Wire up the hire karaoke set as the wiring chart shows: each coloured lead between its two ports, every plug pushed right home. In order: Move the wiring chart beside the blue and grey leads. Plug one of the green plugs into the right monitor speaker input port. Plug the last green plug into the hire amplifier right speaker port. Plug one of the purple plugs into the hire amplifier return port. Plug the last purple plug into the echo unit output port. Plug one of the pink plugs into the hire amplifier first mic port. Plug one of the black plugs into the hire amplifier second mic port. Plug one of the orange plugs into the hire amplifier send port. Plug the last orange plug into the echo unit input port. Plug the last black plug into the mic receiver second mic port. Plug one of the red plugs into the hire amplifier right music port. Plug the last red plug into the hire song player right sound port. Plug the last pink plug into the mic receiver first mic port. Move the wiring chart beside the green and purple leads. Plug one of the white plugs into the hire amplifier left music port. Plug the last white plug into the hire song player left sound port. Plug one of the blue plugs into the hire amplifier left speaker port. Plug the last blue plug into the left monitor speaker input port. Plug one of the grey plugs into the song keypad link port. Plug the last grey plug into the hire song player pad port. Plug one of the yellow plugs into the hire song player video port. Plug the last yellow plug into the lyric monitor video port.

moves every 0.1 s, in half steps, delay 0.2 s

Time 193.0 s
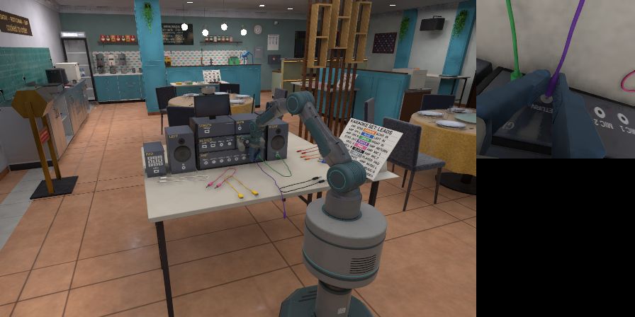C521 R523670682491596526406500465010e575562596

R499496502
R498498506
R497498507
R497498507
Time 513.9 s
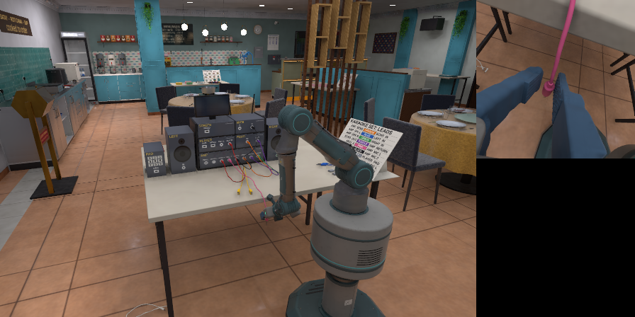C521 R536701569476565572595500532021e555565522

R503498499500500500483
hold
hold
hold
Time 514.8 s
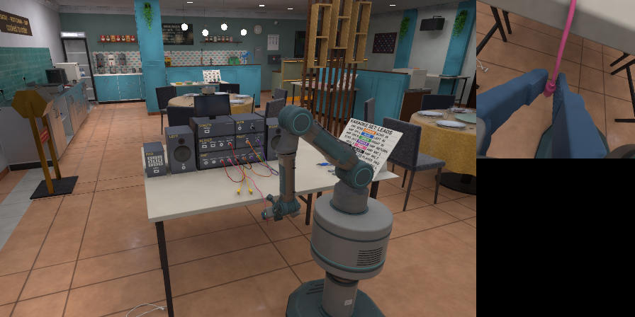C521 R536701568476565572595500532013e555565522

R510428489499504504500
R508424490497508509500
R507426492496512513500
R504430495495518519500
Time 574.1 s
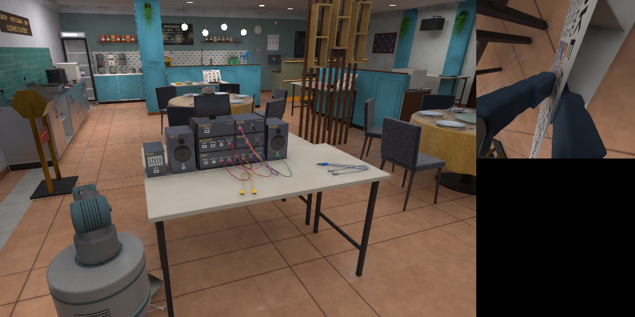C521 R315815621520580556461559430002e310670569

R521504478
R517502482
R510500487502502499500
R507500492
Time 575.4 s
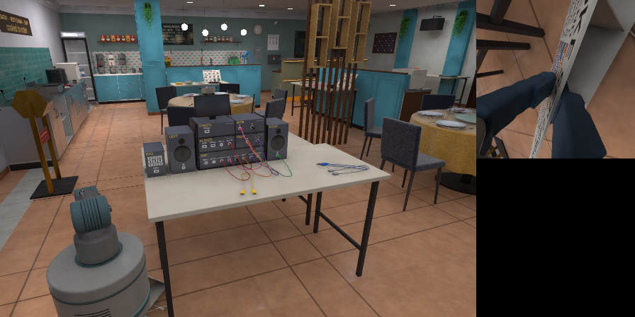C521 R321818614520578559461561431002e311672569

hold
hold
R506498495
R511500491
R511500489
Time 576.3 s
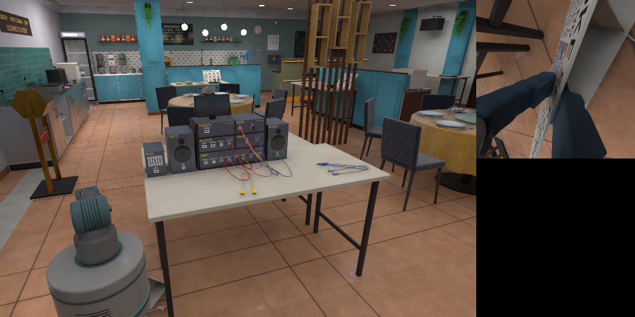C521 R323819612521579558461561431002e313673569

R507500487497500500500
R503500488
R501500489499500498500
R500500484499500498500
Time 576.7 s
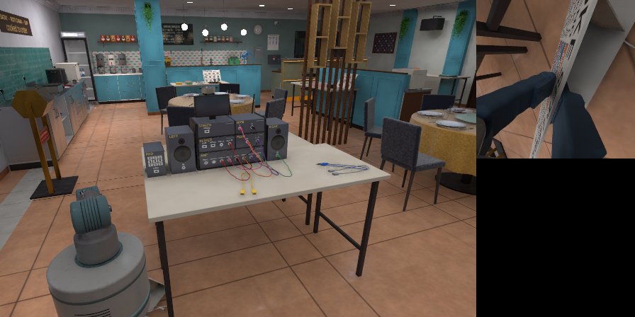C521 R325819610521579557461560430002e313673570

R500498484498500501500
R500496487
R501496489
R501496492
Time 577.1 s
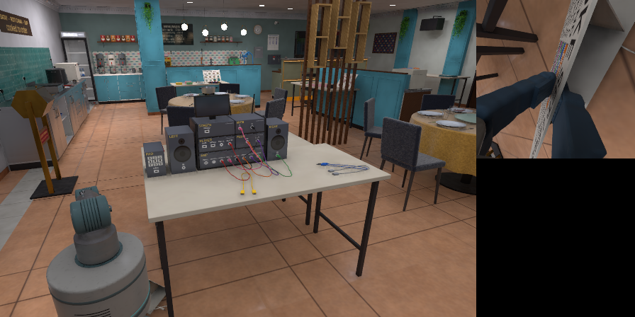C521 R325820607521580556461559429002e312673569

hold
hold
hold
R500496500
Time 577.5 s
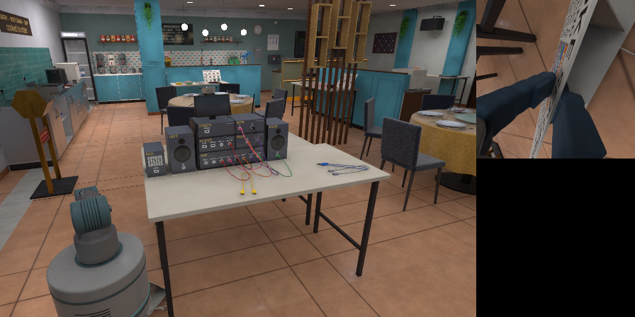C521 R325820605521581555461559429002e312673569

hold
hold
R496498495500500500500
R494498492499500498500
R491500489499500498500
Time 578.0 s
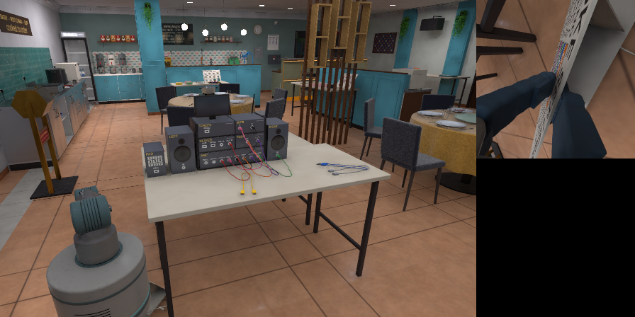C521 R325820605521581555461559429002e312673569

R490500487497500500500
R491500485
R489500486497500500500
R488500484497500500500
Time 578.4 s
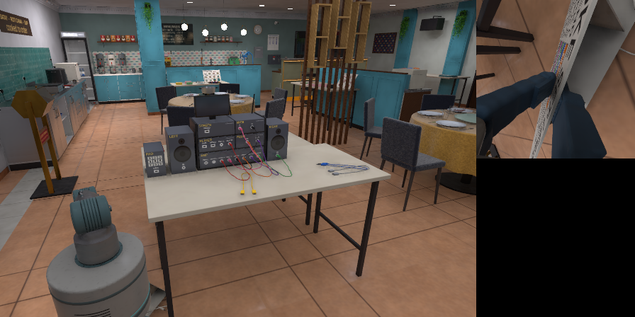C521 R324821603521582554461557428002e310673568

R485500487
R485500487500500500500
R489500489498500501500
R491498492
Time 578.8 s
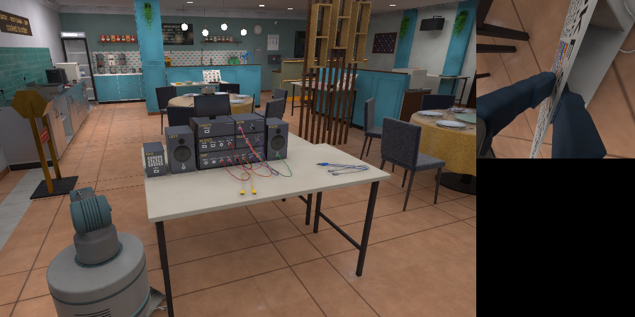C521 R321821600521583552461556427002e307673566

R494496495500500500500
R495496496
hold
hold
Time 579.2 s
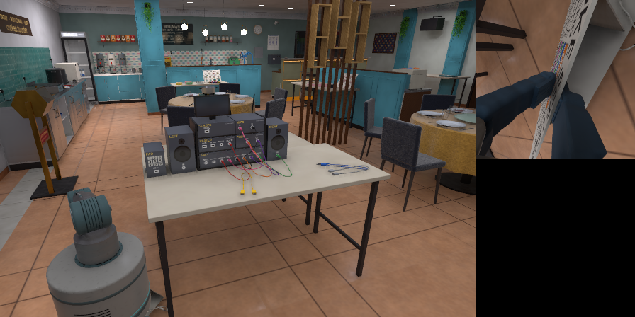C521 R319822599521584551461555426002e305673565

R502496499500500500500
hold
hold
R500496500
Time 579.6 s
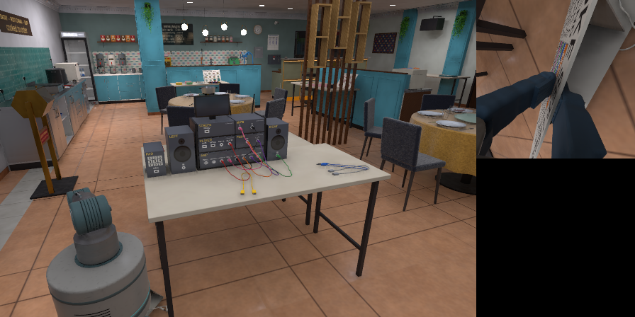C521 R318822598521584550461555426002e305673565

hold
R495496496
R491498492500500500500
R487498490497500500500
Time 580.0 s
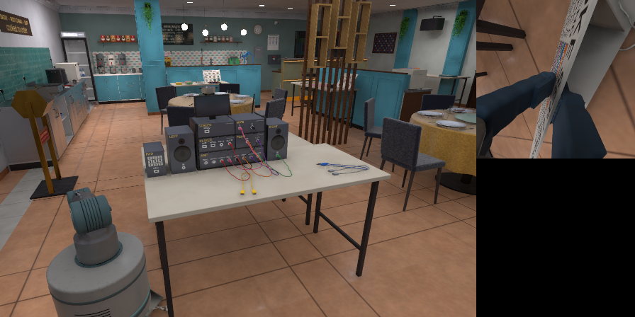C521 R318822599521584550461554426002e305673565

R487498490
R486496495497498500500
R490494500494500499500
R492488509492500499500
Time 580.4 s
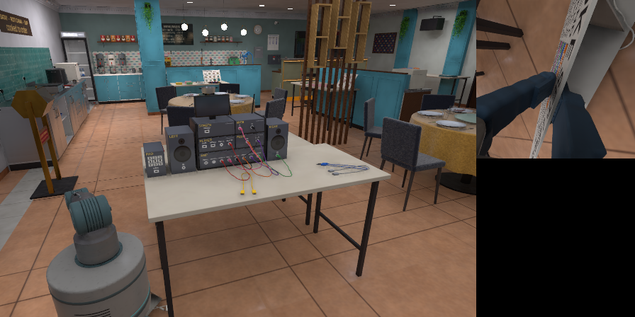C521 R316822597522585549461553425002e303673563

R495484514493500500500
R499484516493500500500
R499484516494500499500
R499484516493500498500
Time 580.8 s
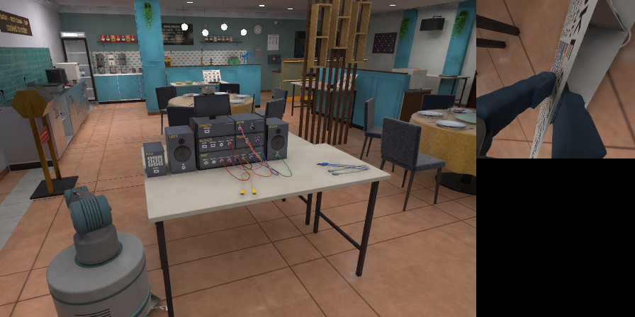C521 R314821598522587544461549422002e303670564

R499482516492500499500
R499480516493500500500
R499480513493500500500
R501482512493500500500
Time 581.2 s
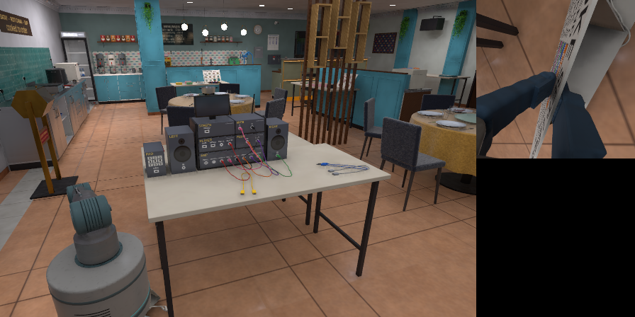C521 R314819601523590538462544419002e305666567

R499480516493498500500
R499480516493498500500
R498480511492500498500
R498482511493500497500
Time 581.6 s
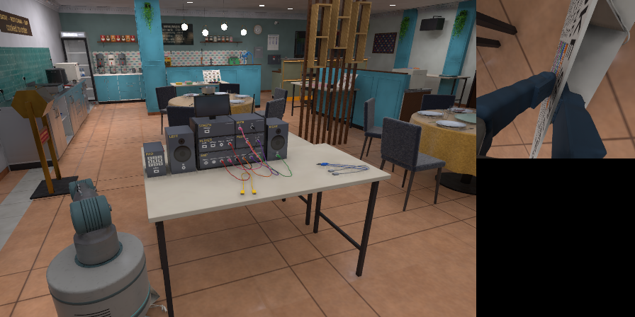C521 R314815604522592532462538416002e308662569

R497482509494498499500
R497482509493498500500
R496482509492498498500
R496482509492500498500
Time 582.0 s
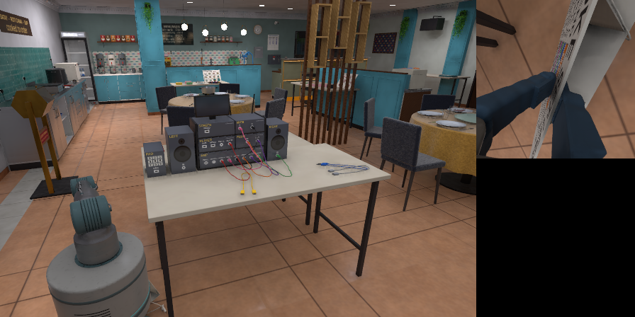C521 R313812607523594526463534413002e309659571

R498482508493500500500
R497482511493498500500
R496482509492498498500
R496482509492498498500
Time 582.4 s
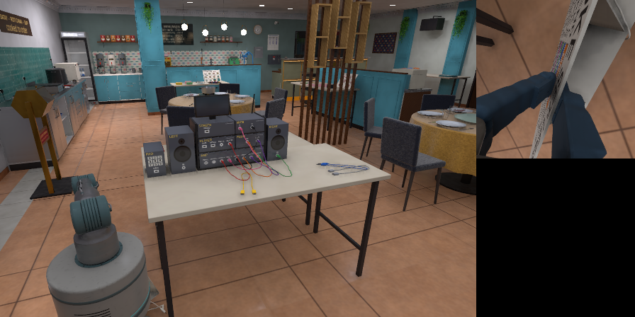C521 R312809609524595520463528411002e310657572

R497482511493498499500
R499482510493498499500
R497484506495500498500
R496486505496500500500
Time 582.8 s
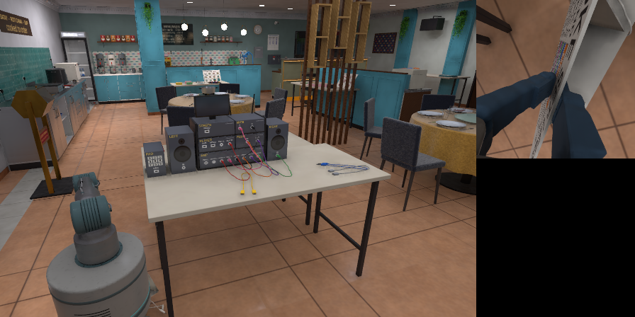C521 R311807611524596514465522409002e311655573

R499490503497498499500
R501492502497498499500
hold
hold
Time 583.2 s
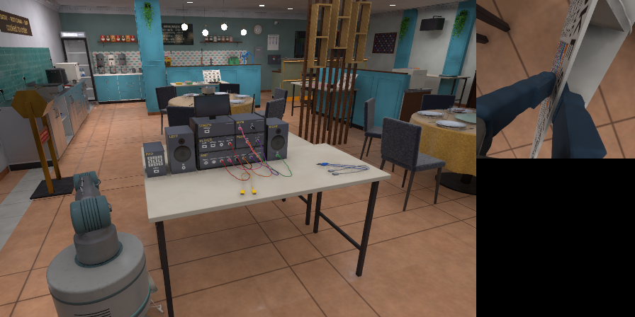C521 R311805612524596511466519408002e312654573

hold
hold
hold
R503496496
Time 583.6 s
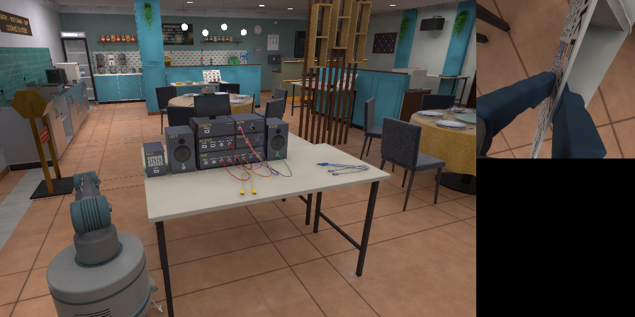C521 R311804612525596510466518408002e312654573

hold
hold
hold
hold
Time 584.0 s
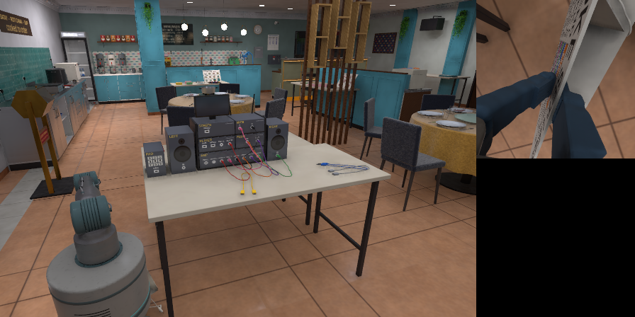C521 R311805612525596510466518408002e312654573

hold
hold
hold
hold
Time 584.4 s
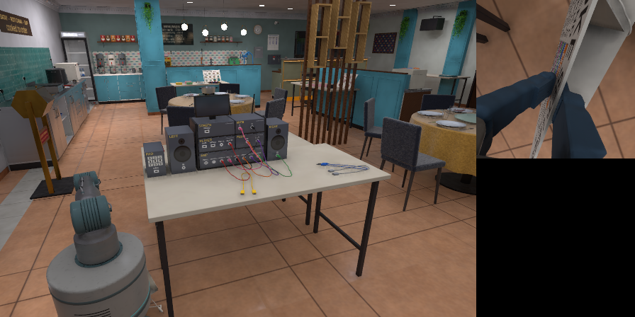C521 R311805612525596510466518408002e312654573

R500492500497500499500
R496488502495500498500
R494484505494498496500
R493482504494498496500
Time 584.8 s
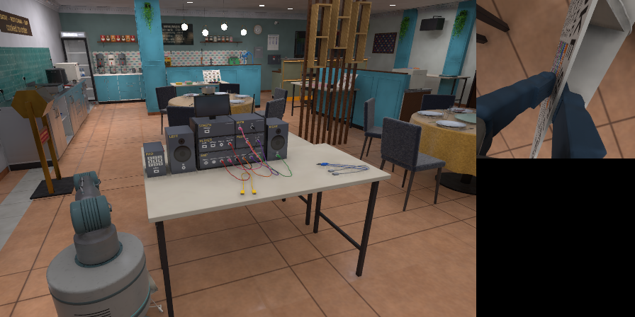C521 R311804612525596509466517408002e312654573

R493480503492498497500
R492480506493498499500
R494480505493496499500
R495482502492496497500
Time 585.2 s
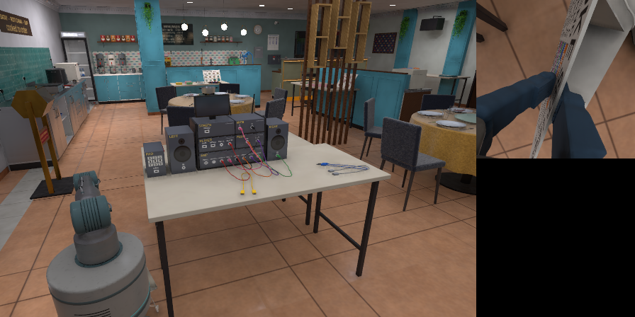C521 R309801613527596504467513406002e312654573

R493480503492498497500
R490482502492498497500
R491480504493498498500
R492482501492498496500
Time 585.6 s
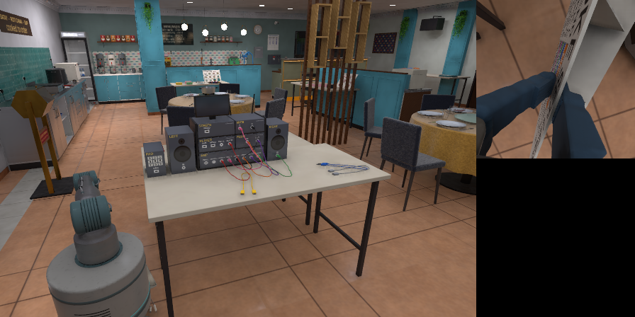C521 R307798614528596499470508405002e312653573

R494480502492498496500
R494478500493496498500
R492476503494498500500
R492474502493498498500
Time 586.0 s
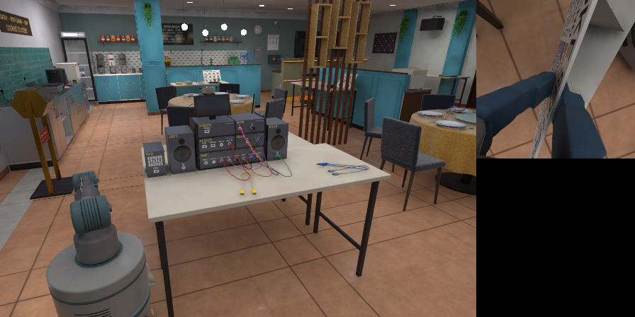C521 R305795615530595494471503404002e311654573

R492474502
R490472503497498497500
R492470502495498497500
R495470504
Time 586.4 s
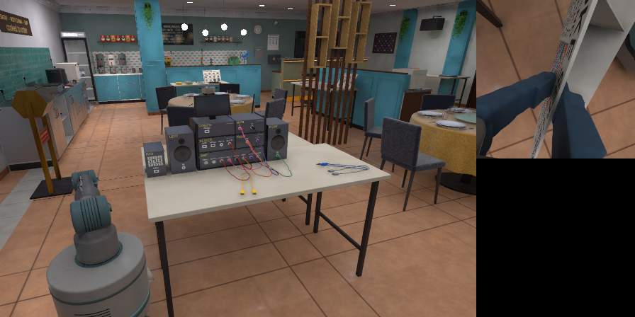C521 R304790615531595491473500404002e311652573

R496470501496500499500
R494470500496500499500
R492468500495498497500
R494468499495498497500
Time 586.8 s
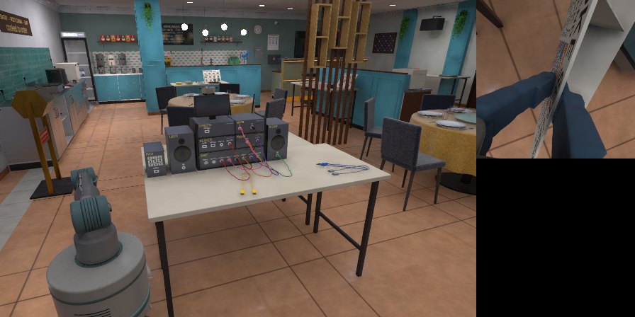C521 R302785616532594489473497404002e310649573

R494470499496498499500
R492472502496500499500
R490472502495498497500
R490470502495498497500
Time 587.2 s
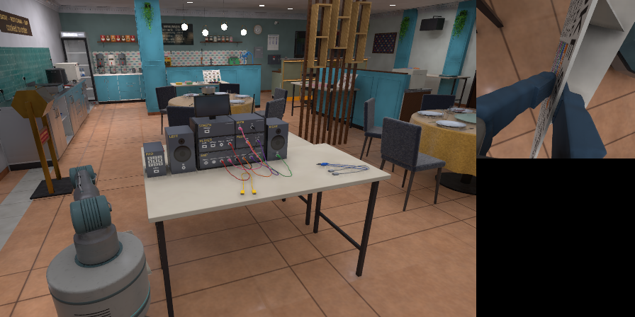C521 R300780616532594487475495403002e310646572

R492470502496498499500
R494468501
R494470501496500499500
R494470501495498497500
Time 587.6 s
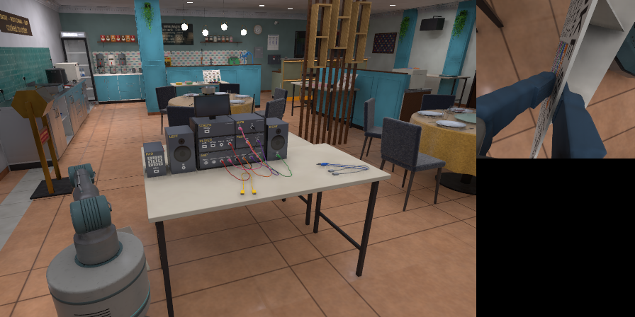C521 R298774617533593485476493403002e309643572

R492470501495498497500
R492472501496498499500
R494472499
R496476499496500499500
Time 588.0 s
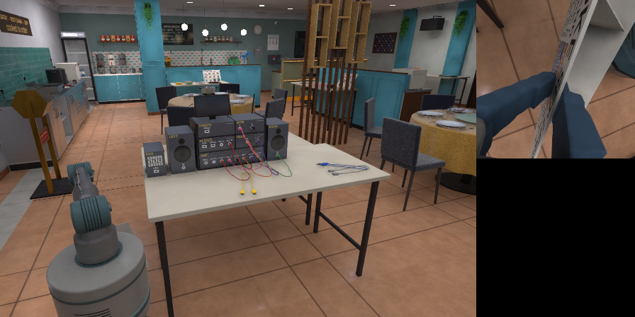C521 R296769617534592483477491403002e308641571

R498478498
R500484500
hold
R502492498498500498500
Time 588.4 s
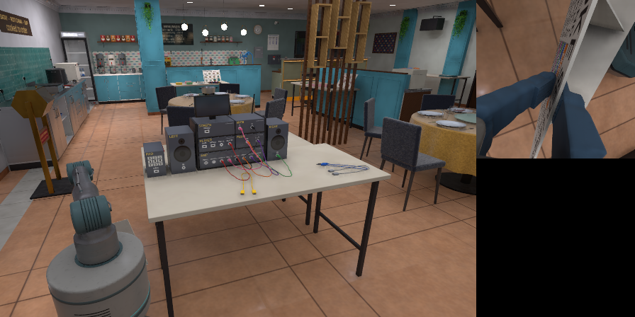C521 R295765617534592481477489403002e308639571

R502494498
hold
hold
hold
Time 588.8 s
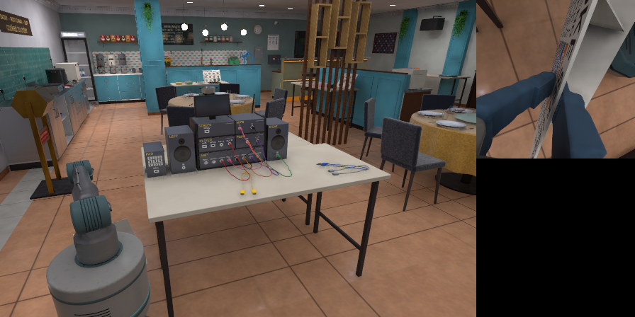C521 R295764617534592481477489403002e308638571

hold
hold
hold
hold
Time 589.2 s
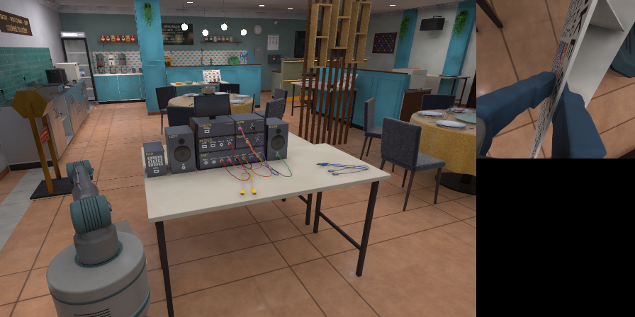C521 R295765617534592481477489403002e308638571

hold
hold
hold
hold
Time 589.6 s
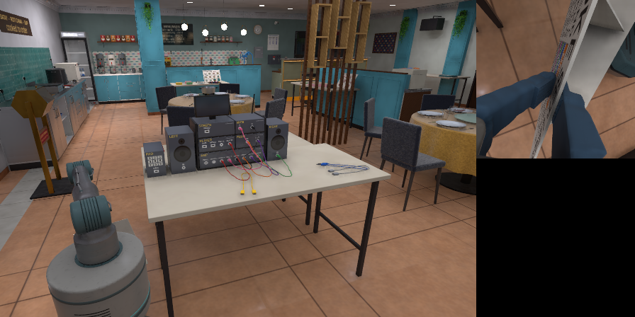C521 R295765617534592481477489403002e308638571

hold
hold
hold
hold
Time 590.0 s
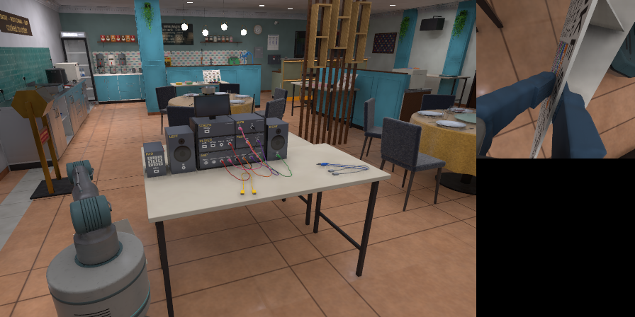C521 R295765617534592481477489403002e308638571

hold
hold
hold
hold
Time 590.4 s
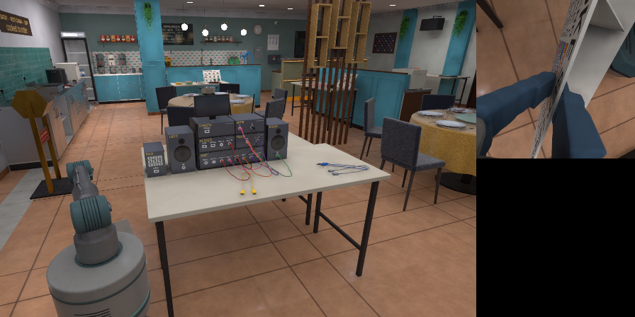C521 R295765617534592481477489403002e308638571

hold
hold
hold
hold
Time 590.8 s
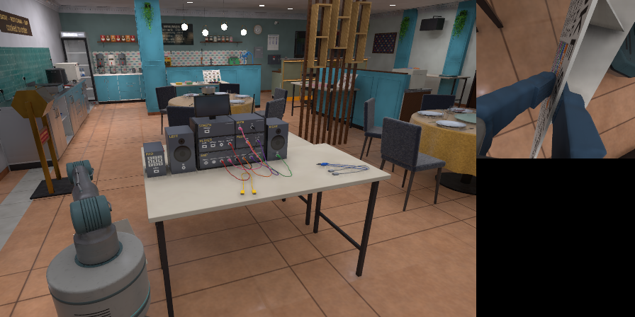C521 R295765617534592481477489403002e308638571

hold
hold
hold
hold
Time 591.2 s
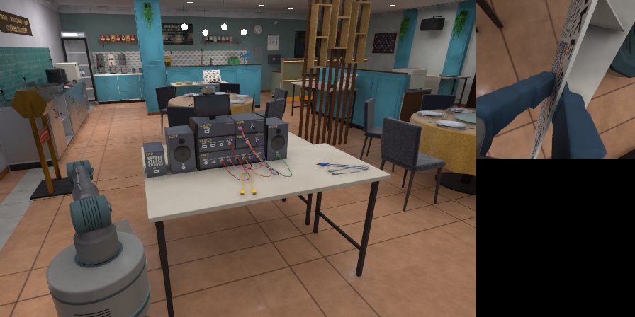C521 R295765617534592481477489403002e308638571

hold
hold
hold
hold
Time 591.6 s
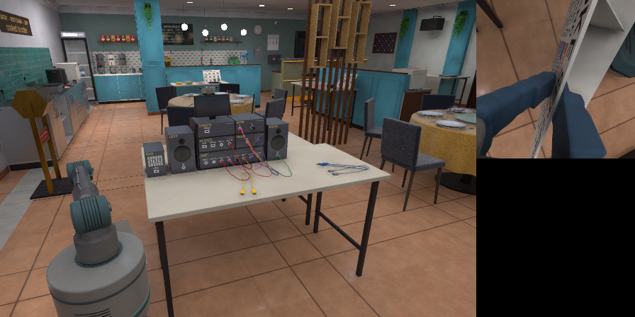C521 R295765617534592481477489403002e308638571

hold
hold
hold
hold
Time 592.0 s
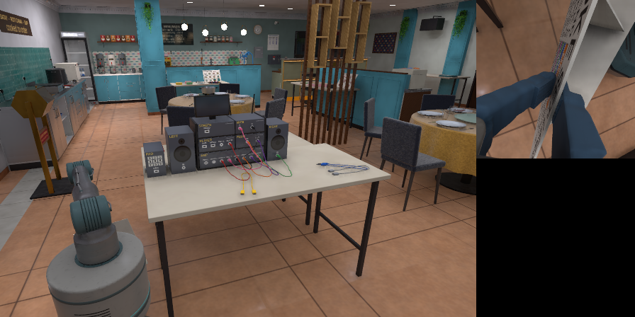C521 R295765617534592481477489403002e308638571

hold
hold
hold
hold
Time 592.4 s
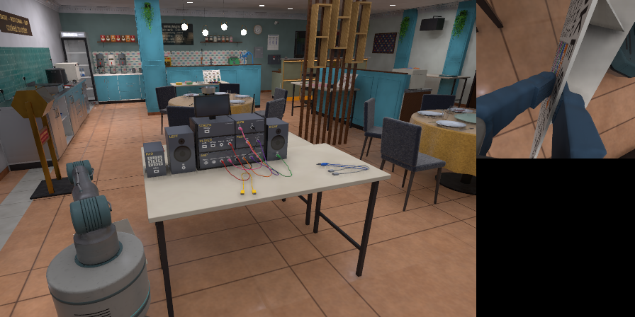C521 R295765617534592481477489403002e308638571

hold
hold
hold
hold
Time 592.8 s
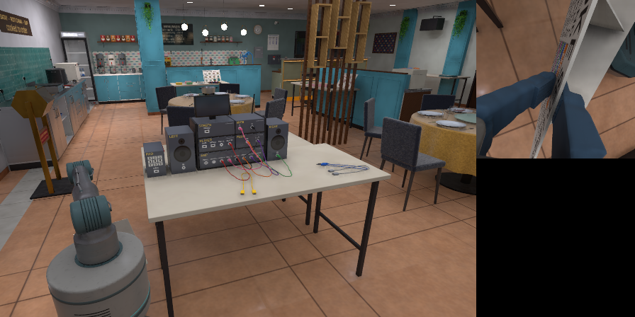C521 R295765617534592481477489403002e308638571

hold
hold
hold
hold
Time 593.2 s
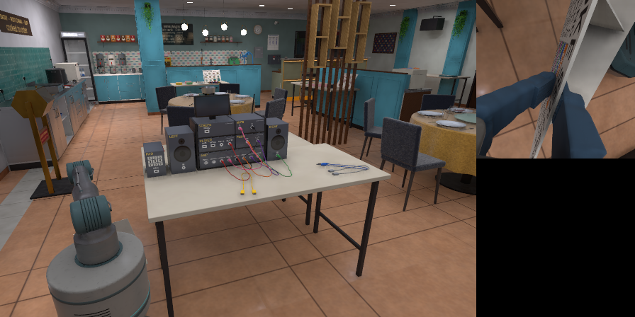C521 R295765617534592481477489403002e308638571

hold
hold
hold
hold
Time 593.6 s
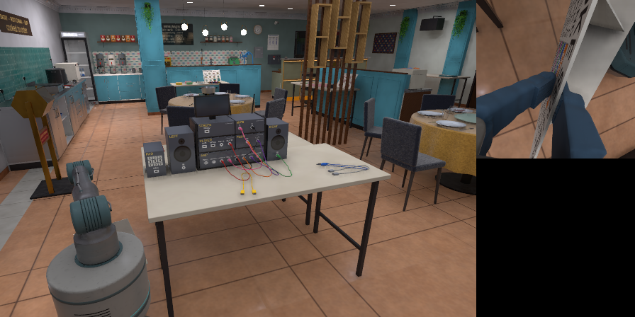C521 R295765617534592481477489403002e308638571

hold
hold
hold
hold
